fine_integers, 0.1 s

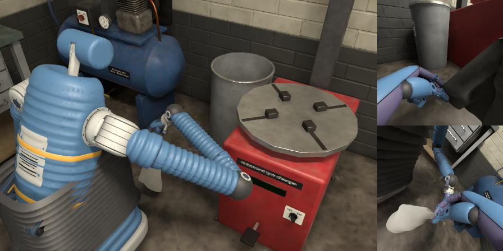R 503 -98 434, 0 0 -100, -6 100 0, 0, tips 16 45 143, 24 60 141, 9 57 142, -9 36 58. L 556 20 272, -10 -69 -72, -98 19 -5, 0, tips 13 -38 144, 24 -47 143, 4 -48 142, -10 -36 57. Camera -512 -952 1584, 66 43 -62, 54 -84 -1
50340,-9810,43376,950,-31381,47,0,1584,4456,14311,2394,5966,14092,901,5689,14209,-881,3563,5792,55611,2005,27216,15652,-19414,6799,0,1284,-3799,14371,2438,-4734,14336,377,-4786,14192,-962,-3604,5730

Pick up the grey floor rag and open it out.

49986,-9785,43024,1360,-31357,44,0,1998,8562,12903,2059,4430,13468,567,3559,13150,-880,3570,5794,54656,4046,28828,16043,-20242,6311,0,1944,-8105,13145,1759,-2579,13173,520,-2994,13095,-915,-3541,5779
